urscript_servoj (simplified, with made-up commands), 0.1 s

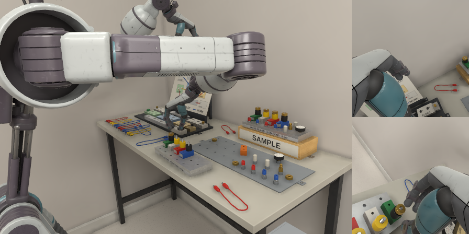R joints 101 28 -105 95 -56 51 113, 590 78 972, -2 6 -100, -43 90 6, 27, tips 22 34 153, 34 82 155, 9 82 155. L joints 91 35 -45 102 52 -105 45, 752 159 1325, 0 0 -100, -100 0 0, 119, tips 22 14 152, 30 -130 154, 6 -130 154. Torso joints 534. Camera -125 -869 1372, 58 76 -29, 78 -62 -7
right: servoj([1.7623, 0.4938, -1.8251, 1.6523, -0.9829, 0.8883, 1.9756])
right: rq_move(196)
right: set_thumb([0.022, 0.034, 0.153])
right: set_index([0.034, 0.082, 0.155])
right: set_middle([0.009, 0.082, 0.155])
left: servoj([1.5842, 0.6124, -0.7804, 1.7771, 0.9092, -1.8317, 0.7821])
left: rq_move(0)
left: set_thumb([0.022, 0.014, 0.152])
left: set_index([0.030, -0.130, 0.154])
left: set_middle([0.006, -0.130, 0.154])
set_torso([0.534])

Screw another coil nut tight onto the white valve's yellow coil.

right: servoj([1.7248, 0.3643, -1.7622, 1.4059, -0.9056, 1.2793, 1.5427])
right: rq_move(197)
left: servoj([1.5834, 0.6147, -0.7782, 1.7786, 0.9113, -1.8314, 0.7817])
